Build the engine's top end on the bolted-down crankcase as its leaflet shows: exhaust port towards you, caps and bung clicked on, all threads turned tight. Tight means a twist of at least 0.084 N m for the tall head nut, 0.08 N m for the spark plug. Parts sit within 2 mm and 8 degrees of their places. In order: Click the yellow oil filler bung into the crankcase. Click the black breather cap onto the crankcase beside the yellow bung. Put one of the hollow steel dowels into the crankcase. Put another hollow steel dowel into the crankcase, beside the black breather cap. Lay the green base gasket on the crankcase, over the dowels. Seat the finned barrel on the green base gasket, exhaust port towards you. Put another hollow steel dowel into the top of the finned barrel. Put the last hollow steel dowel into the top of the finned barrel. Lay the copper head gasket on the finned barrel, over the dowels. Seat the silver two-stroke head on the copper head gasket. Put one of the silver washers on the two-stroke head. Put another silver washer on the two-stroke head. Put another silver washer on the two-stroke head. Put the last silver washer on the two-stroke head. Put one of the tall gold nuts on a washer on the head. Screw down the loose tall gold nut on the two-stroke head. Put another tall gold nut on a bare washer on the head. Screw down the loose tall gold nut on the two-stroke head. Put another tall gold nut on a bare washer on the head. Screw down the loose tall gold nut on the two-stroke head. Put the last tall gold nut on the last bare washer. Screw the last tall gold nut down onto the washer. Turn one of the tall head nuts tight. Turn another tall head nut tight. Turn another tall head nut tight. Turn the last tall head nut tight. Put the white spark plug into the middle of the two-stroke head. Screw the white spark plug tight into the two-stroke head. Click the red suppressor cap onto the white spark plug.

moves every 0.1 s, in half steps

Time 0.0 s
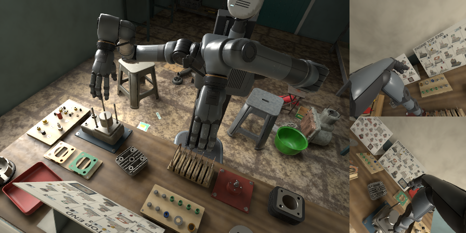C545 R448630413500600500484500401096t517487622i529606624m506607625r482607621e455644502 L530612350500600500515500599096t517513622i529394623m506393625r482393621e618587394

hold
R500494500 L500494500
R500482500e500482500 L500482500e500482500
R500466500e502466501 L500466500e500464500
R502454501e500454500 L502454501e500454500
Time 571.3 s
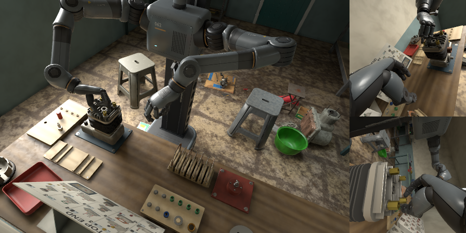C545 R440656405543570444589478541009t516528624i525565625m506544575r487540566e394591498 L498645395500600500586500552047t517485624i526422625m506422625r487460566e607586429

hold
hold
hold
R501498498t500506500i499496501
hold
R500498500497500501500t500506500i499495500
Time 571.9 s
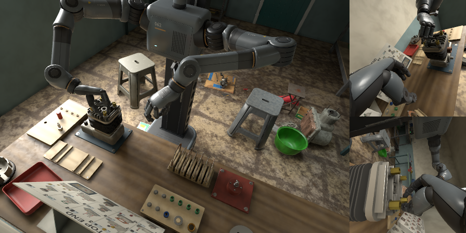C545 R440657405543571444589478540004t516532624i525562626m506544575r487540566e394592498 L498645395500600500586500552047t517485624i526422625m506422625r487460566e607586429

R500498500t500506499i499493499
R500498500500500500500t500506499i500497499
R500498500500504500500t502513495i499485494m500500499r500500499
R502498501500520500500t504527488i498473486m500500497r500500497e490488524
R503498503500536500500t506536481i497463478
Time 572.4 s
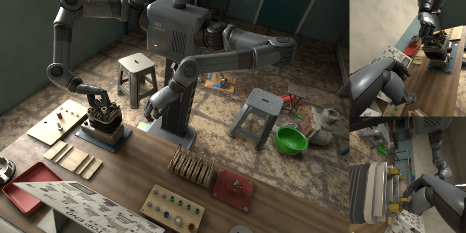C545 R440657404537571439593479531000t516537623i525559625m506544573r487540564e393591500 L498645395500600500586500552047t517485624i526422625m506422625r487460566e607585429

R504498506500544500500m500500497r500500497
R505496504500546500500i497465479m500500497r500500497
R504496501498546499500m500500497
R502496501498546499500i497467480m500500497r500500497
R502494501498546499500
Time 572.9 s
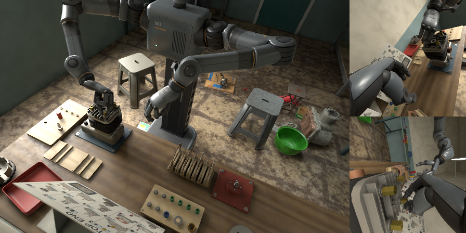C545 R441657405511571430597478493000t512536623i524556624m506544569r487540561e389591514 L498645395500600500586500552047t517485624i526422625m506422625r487460566e607585429

R503494499497542501500t511536481i497469481m500500497r500501497
R498494499499526502500
R496494500499510502500
Rt514536481i498470482m500500497r500501499
hold
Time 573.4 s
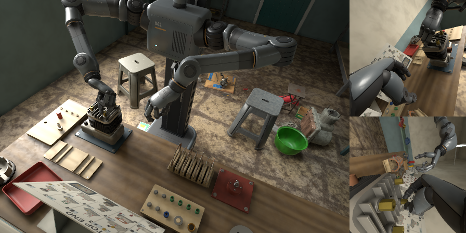C545 R441657405497571430594478474000t511536623i524554623m506544565r487542558e388596519 L499645395500600500586500552047t517485624i526422625m506422625r487460566e607585429

Rt511528488i498477488m500500499
Rt503510497i499492497m500500501
Rt500499500i500501500m500500502r500499501
Rt500499500
Rt500498500i500501500 L499500502
Rt500498500i500500499
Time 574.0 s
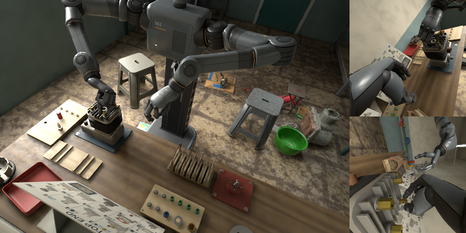C545 R440656405497571429594478474000t510534623i525559624m506544566r487541558e388595520 L498645395500600500586500552047t517485624i526422625m506422625r487460566e607585429

Rt501493500i500504499m500500502r500500501
R499502497t504494500i501506499m500499505r500499504
Rt505495500i501507500m500500506r500499506 L500498500
Ri500506501m500500506r500499506
Rt503500500i500501501m500500504r500500504
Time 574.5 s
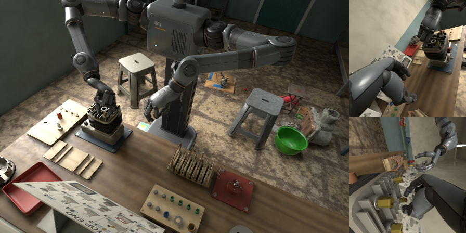C545 R440656405496570429594479474011t515528623i525567624m506544572r487540564e388595520 L498645395500600500586500552047t517485624i526422625m506422625r487460566e607585429

R502500501t502500501i500498501m500500503r500500503 L502500501
R502498501
R500488500
R500478500
R502472501
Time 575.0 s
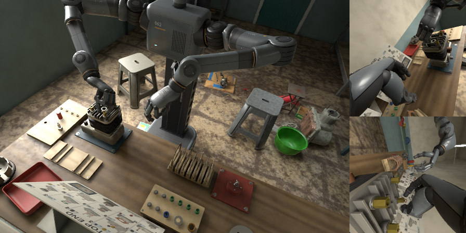C545 R440654405496570429594479474010t517528624i525565625m506544575r487540567e388593520 L499645395500600500586500552047t517485624i526422625m506422625r487460566e607585430

R501474503
R499484502
R497496501 L498500499
hold
hold
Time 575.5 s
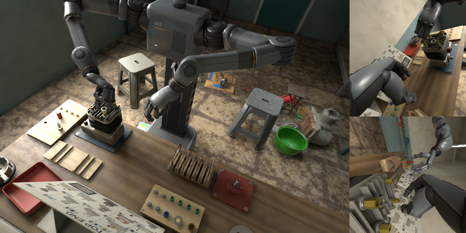C545 R440650405496570429594479474010t517528624i525565625m506544575r487540567e388590520 L498645395500600500586500552047t517485624i526422625m506422625r487460566e607585429

R497488501
R492474503
R477462508506502500500
R460458510515506500500
R435468513527512498500
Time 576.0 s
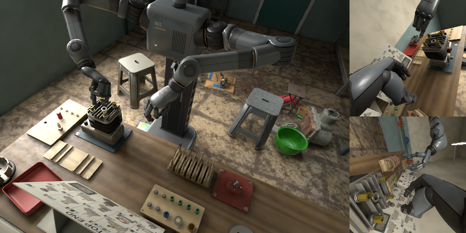C545 R435643406495574433593480471010t517528624i525565625m506544575r487540567e390580522 L498645395500600500586500552047t517485624i526422625m506422625r487460566e607585429

R414486515540518497500e526426495
R402496515547520495500e520450487
R395502516550520492500e515470478
R393502515549520490500e509488471
R395500514549520490500e503506465
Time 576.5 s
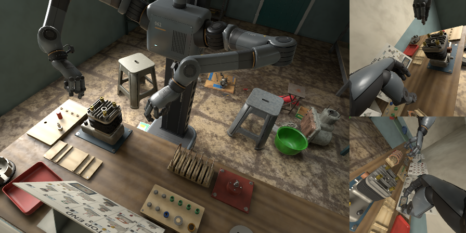C545 R409642413493595469585490449010t517528624i525565625m506544575r487540567e395568519 L498645395500600500586500552047t517485624i526422625m506422625r487460566e607585429

R406502514545518490500e498520461
R422504512537516489500e498524462
R445502508525512491500e499520470
R468502505515506495500e499514480
R486500503507504499500
